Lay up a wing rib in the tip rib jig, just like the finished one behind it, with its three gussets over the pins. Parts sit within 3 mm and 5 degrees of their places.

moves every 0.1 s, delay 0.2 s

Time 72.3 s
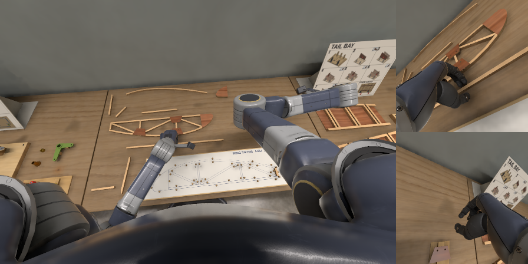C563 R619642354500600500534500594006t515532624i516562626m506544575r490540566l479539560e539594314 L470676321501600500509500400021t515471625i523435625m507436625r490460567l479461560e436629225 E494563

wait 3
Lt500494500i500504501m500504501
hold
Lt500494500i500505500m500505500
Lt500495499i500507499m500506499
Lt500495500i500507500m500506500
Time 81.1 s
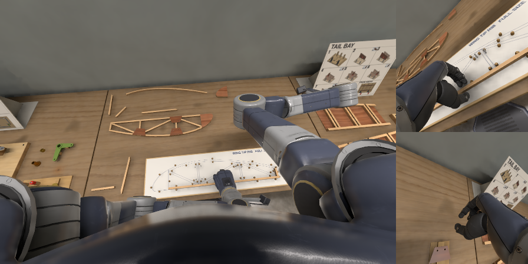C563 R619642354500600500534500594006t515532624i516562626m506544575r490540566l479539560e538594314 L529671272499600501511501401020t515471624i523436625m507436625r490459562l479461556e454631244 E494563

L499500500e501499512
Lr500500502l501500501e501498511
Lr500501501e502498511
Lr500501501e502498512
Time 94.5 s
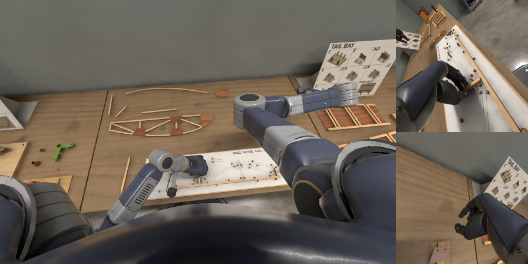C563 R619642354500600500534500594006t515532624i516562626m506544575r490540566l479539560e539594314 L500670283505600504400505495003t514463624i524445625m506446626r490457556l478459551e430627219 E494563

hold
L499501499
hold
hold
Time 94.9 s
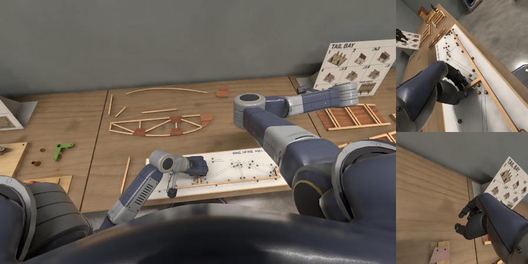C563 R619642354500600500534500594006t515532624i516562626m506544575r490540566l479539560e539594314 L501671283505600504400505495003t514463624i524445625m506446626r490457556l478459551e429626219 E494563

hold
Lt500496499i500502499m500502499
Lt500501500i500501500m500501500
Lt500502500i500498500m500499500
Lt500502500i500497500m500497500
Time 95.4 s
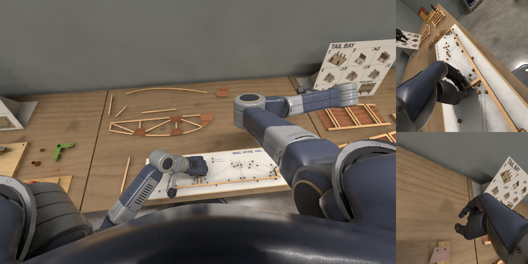C563 R619642354500600500534500594006t515532624i516562626m506544575r490540566l479539560e539594314 L500671283505600504400505495004t515464625i524444625m506445626r490457556l478459551e429626219 E494563

Lt500503500i500496500m500496500
Lt500507500i500493500m500490500r500501502l500501501
Lt500505500i500494500m500492499r500502504l501503503
Lr500501503l500502505
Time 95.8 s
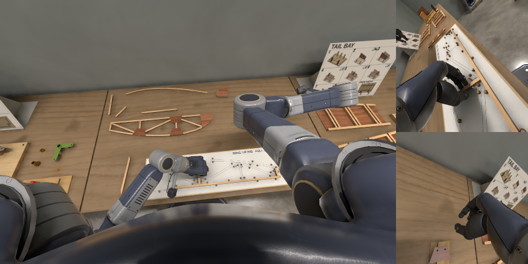C563 R619642354500600500534500594006t515532624i516562626m506544575r490540566l479539560e539594314 L500671283505600504400505495013t515468625i524440625m506440626r490457557l478459551e429626219 E494563

Lr500501506
Ll500500502
Lr500501505l501500502
Lr500500502
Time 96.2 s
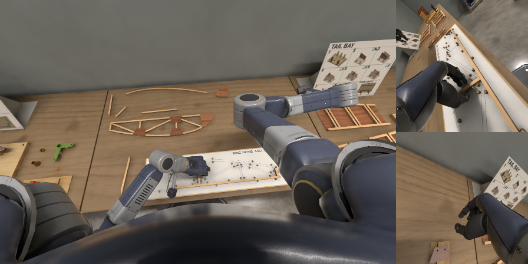C563 R619642354500600500534500594006t515532624i516562626m506544575r490540566l479539560e539594314 L500671283505600504400505495021t515471625i524436625m506435625r490459563l478461556e429626219 E494563

Lr500500502l500500502
Ll500500502
hold
L500496499
L500488499l500500501
L497478502500498500500
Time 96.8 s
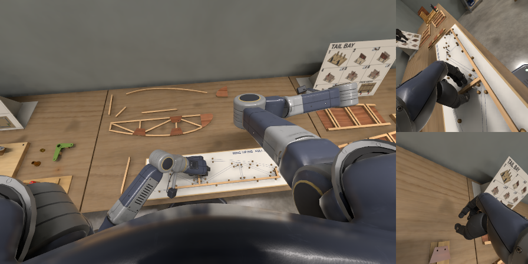C563 R619642354500600500534500594006t515532624i516562626m506544575r490540566l479539560e539594314 L500671283505600504400505495021t515471625i524436625m506435625r490460566l479461559e429626219 E494563

L493467508500495500500
L489471516500491500500
L484487525500486500500
L481499530499483500500
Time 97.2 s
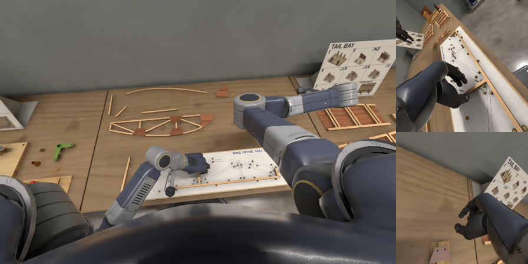C563 R619642354500600500534500594006t515532624i516562626m506544575r490540566l479539560e539594314 L499660286505600505401505490021t515471625i524436625m506435625r490460566l478461560e432627220 E494563

L479502532499483500500
L478502531500483500500
L479502531500483500500
L480503532499483500500
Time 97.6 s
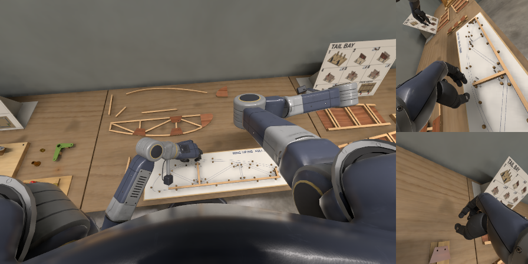C563 R619642354500600500534500594006t515532624i516562626m506544575r490540566l479539560e539594314 L490659299504600504406505465021t515471625i524436625m506435625r490460566l478461560e436629222 E494563

L480502533500483500500
L480501532500483501500
L479502531500483501500
L479502531500483500500
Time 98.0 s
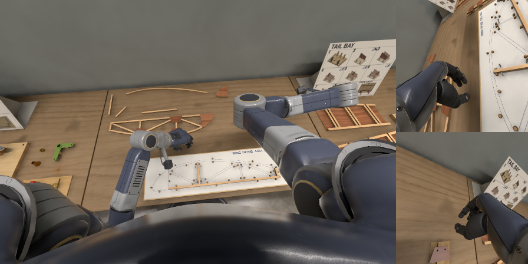C563 R619642354500600500534500594006t515532624i516562626m506544575r490540566l479539560e539594314 L481660314502600504419504442021t515471625i524436625m506435625r490460566l478461560e441630228 E494563

L479502530500483500500
L478502530500483500500
L478501531500483500500
L478501532499483500500
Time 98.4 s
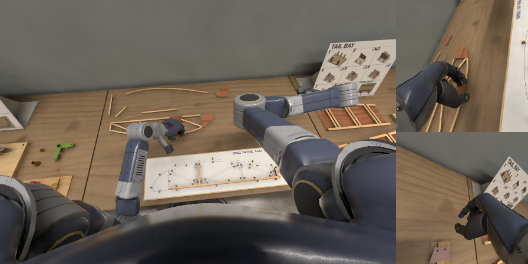C563 R619642354500600500534500594006t515532624i516562626m506544575r490540566l479539560e539594314 L472661328501600503437503423021t515471625i524436625m506435625r490460566l478461560e446631235 E494563

L479501532500482500500
L480500532500482501500
L480499533500483501500
L479499533500483500500e514494529
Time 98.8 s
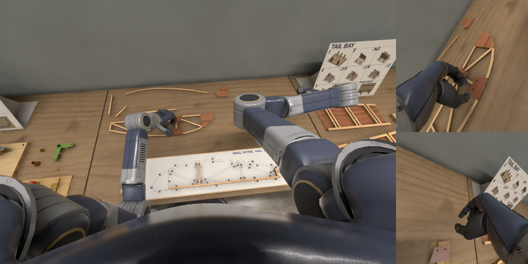C563 R619642354500600500534500594006t515532624i516562626m506544575r490540566l479539560e539594313 L463662342501600502460502409021t515471625i524436625m506435625r490460566l478461560e451631245 E494563

L479501531500483500500
L481502529500483500500
L480502529500483501500
L480502530500483501500
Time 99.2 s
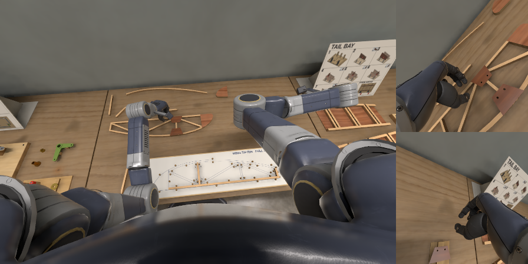C563 R619642353500600500534500594006t515532624i516562626m506544575r490540566l479539560e539594313 L454663357500600501485501401021t515471625i524436625m506435625r490460566l478461560e456628257 E494563

L481503530500484500500
L485507523500487500500
L491513512
L495513503
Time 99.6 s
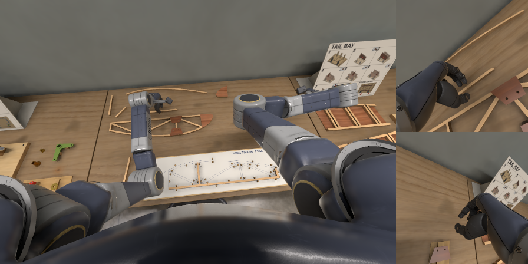C563 R619642353500600500534500594006t515532624i516562626m506544575r490540566l479539560e539594313 L446664370500600500509500400021t515471625i524436625m506435625r490460566l478461560e459624269 E494563

L498506499
L500501498
hold
L500500499500499500500
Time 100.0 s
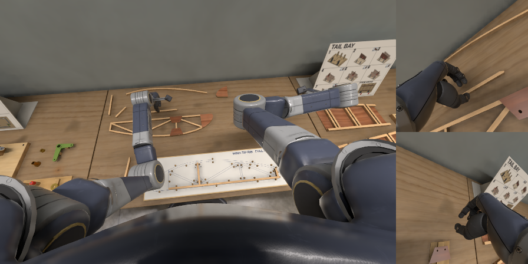C563 R619642353500600500534500594006t515532624i516562626m506544575r490540566l479539560e539594313 L444669373500600500512500401021t515471625i524436625m506435625r490460566l478461560e458624270 E494563

hold
L500499499500500500500
L500500499
L500502499
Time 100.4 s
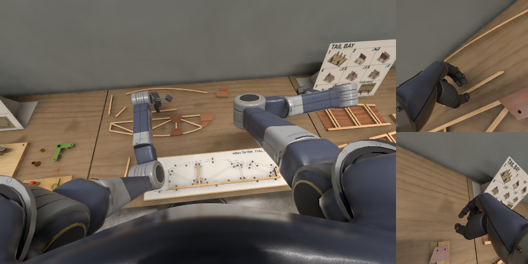C563 R619642353500600500534500594006t515532624i516562626m506544575r490540566l479539560e539594313 L444669372500600500513500401021t515471625i524436625m506435625r490460566l478461560e458624270 E494563

L499505499
L500509499
L500511499
L500512499
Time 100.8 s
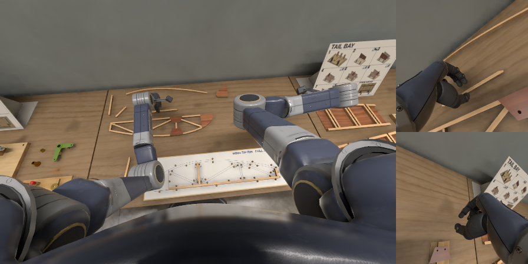C563 R619642353500600500534500594006t515532624i516562626m506544575r490540566l479539560e539594313 L444671373499600500513500401021t515471625i524436625m506435625r490460566l478461560e458624270 E494563

L499510499
L499507499
L500503500
hold
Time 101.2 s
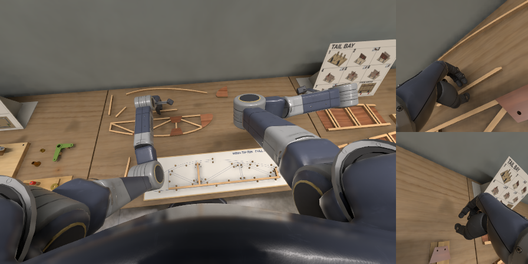C563 R619642353500600500534500594006t515532624i516562626m506544575r490540566l479539560e539594313 L444676373499600500513500401021t515471625i524436625m506435625r490460566l478461560e458624270 E494563

hold
Lt501500500
hold
Lt501494500i500504500m500504500
hold
Lt500494500i500505500m500505500
Lt500495500i500505500m500505500
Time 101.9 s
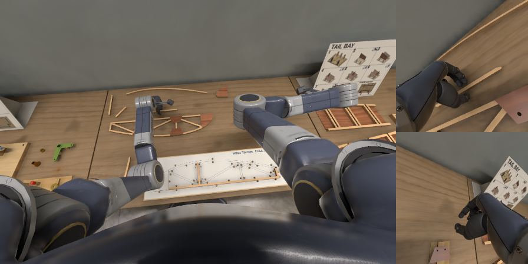C563 R619642353500600500534500594006t515532624i516562626m506544575r490540566l479539560e539594313 L444676373499600500513500401017t515469625i524438625m506437625r490460566l478461560e458624270 E494563

Lt500495500i500505500m500505500
Lt500494499i500505500m500505500
Lt500499499i500502500m500505500
Lt500495498i499502499m500501499
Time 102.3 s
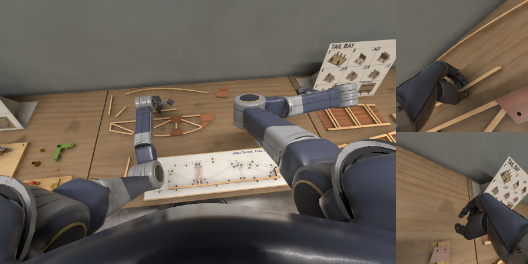C563 R619642353500600500534500594006t515532624i516562626m506544575r490540566l479539560e539594313 L444676373499600500513500401006t515464625i524443626m506443625r490460566l478461560e458624270 E494563

Lt501490497i499503498m500502498r500500498l500499498
L499500498t501488497i499504499r500500497l501500497
Lt501490497m499504498l501499497
Li499505498r500500497l501499497
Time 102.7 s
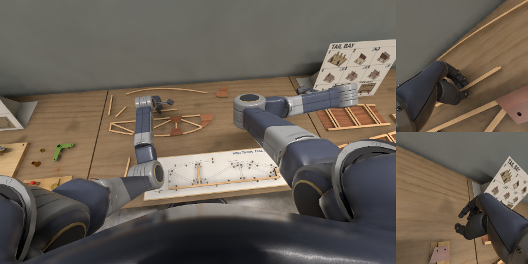C563 R619642353500600500534500594006t515532624i516562626m506544575r490540566l479539560e539594313 L444676373499600500513500401004t515463624i524444625m507443625r490460565l478461559e458624270 E494563

Lr500500497
Lr500500497l500500498
Lr500500497l500500498
L499496499
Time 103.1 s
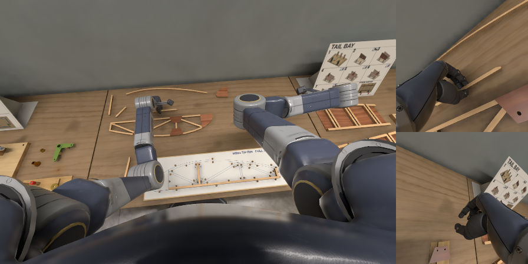C563 R619642353500600500534500594006t515532624i516562626m506544575r490540566l479539560e539594313 L444676373499600500513500401004t515462624i524443625m506443625r490460561l479460555e458624270 E494563

L499489499r500499497l500499498
L499479498
L500468498
L507467492500499500500t501492498r499499499l500499499
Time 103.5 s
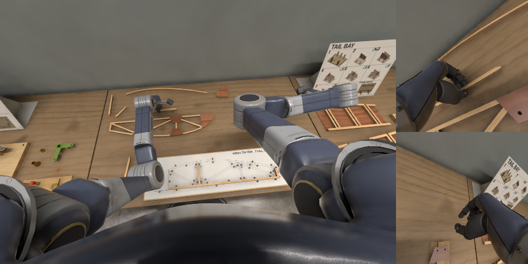C563 R619642353500600500534500594006t515532624i516562626m506544575r490540566l479539560e539594313 L444673373499600500513500401004t515462624i524443625m506443625r490459558l479459553e458624269 E494563

L517476481500498500500
L524488472500496500500
L527494469500496500500r500499499
L528497468500496500500
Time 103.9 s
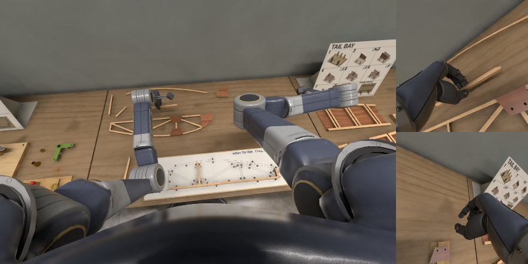C563 R619642353500600500534500594006t515532624i516562626m506544575r490540566l479539560e539594313 L449661367499600501515501401004t515462625i524444625m506443625r490458557l478458551e459626263 E494563

L529499468499496500500
L529499468499496500500
L528499468500496500500
L528499468500496499500
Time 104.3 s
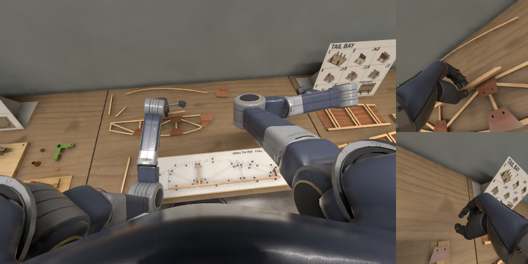C563 R619642353500600500534500594006t515532624i516562626m506544575r490540566l479539560e539594313 L462660354499600500522501402004t515462625i524444625m506443625r490457556l478458551e457630251 E494563

L528500468499496499500
L528500468499496500500
L528501468499496500500
L528502467499497500500
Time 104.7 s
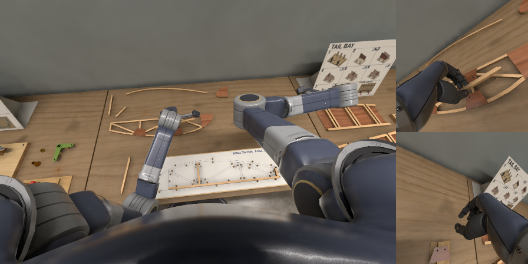C563 R619642354500600500534500594006t515532624i516562626m506544575r490540566l479539560e539594314 L475660340499600501528501404004t515462625i524444625m506443625r490457556l478458551e452631243 E494563

L529502468500497500500
L529501468500496500500
L529499469499496499500
L528498469499496499500
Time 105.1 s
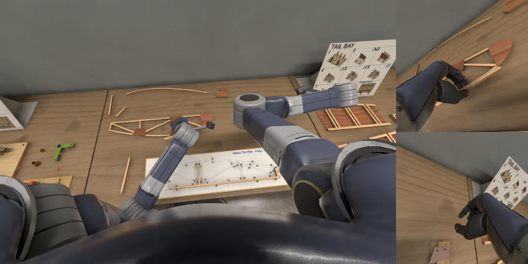C563 R619642354500600500534500594006t515532624i516562626m506544575r490540566l479539560e539594314 L488661326499600501533501406004t515462625i524444625m506443625r490457556l478458551e449631240 E494563

L527498469500496500500
L527498467500496500500
L527498466499496500500
L528499466499496500500
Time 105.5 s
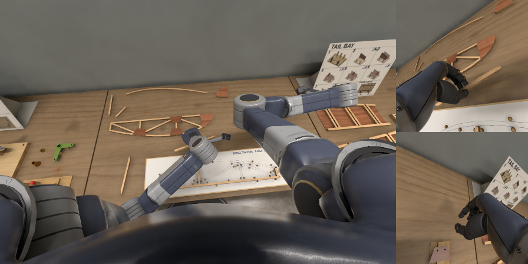C563 R619642354500600500534500594006t515532624i516562626m506544575r490540566l479539560e539594314 L500660312500600501539501408004t515462625i524444625m506443625r490457556l478458551e450631241 E494563

L529499468499496500500e517498501
L529499469500497500500
L529500468500497500500
L528502470499496500500
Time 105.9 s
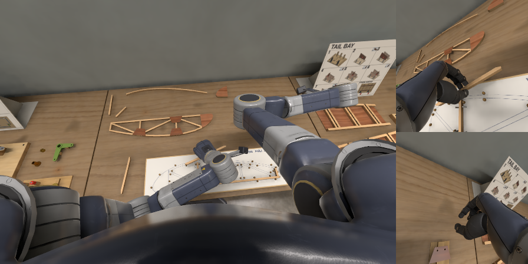C563 R619642354500600500534500594006t515532624i516562626m506544575r490540566l479539560e539594314 L513660298500600500545501411004t515462625i524444625m506443625r490457556l478458551e457630242 E494563

L526505473499496500500
L519510480
L509514490500499499500
L501512497
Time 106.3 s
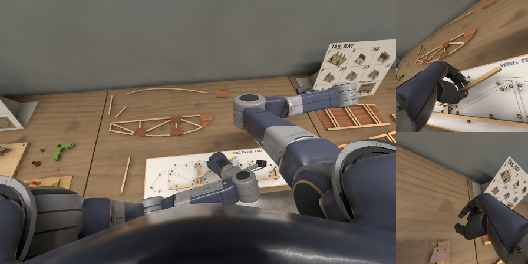C563 R619642354500600500534500594006t515532624i516562626m506544575r490540566l479539560e538594314 L525662286499600500550501413004t515462625i524444625m506443625r490457556l478458551e465629243 E494563

hold
hold
L499500499
hold
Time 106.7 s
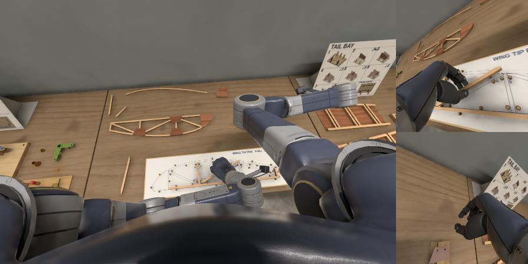C563 R619642354500600500534500594006t515532624i516562626m506544575r490540566l479539560e538594314 L526666284500600500550500413004t515462625i524444625m506443625r490457556l478458551e465629243 E494563

hold
hold
L499501499499500500500
L499502499
L498503499499500500500
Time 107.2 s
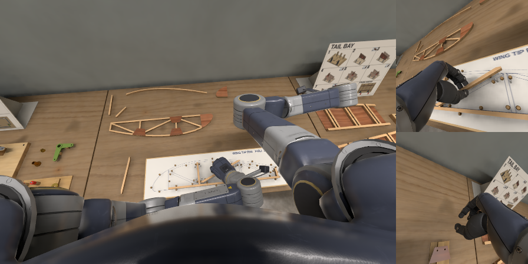C563 R619642354500600500534500594006t515532624i516562626m506544575r490540566l479539560e538594314 L526666284500600500550500413004t515462625i524444625m506443625r490457556l478458551e465629243 E494563

L498504499498500500500
L499504499
L499503498499500500500
hold
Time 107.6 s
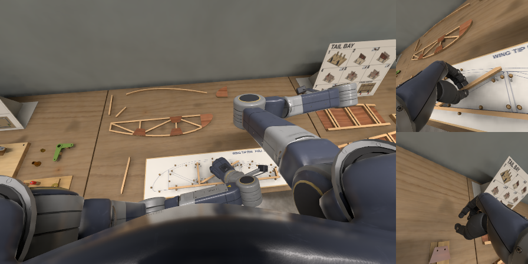C563 R619642354500600500534500594006t515532624i516562626m506544575r490540566l479539560e538594314 L526668284500600497550498414004t515462625i524444625m506443625r490457556l478458551e465629243 E494563

hold
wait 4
L499500499
L499502499500500499500
L499503499501500499500t500492497m500505498
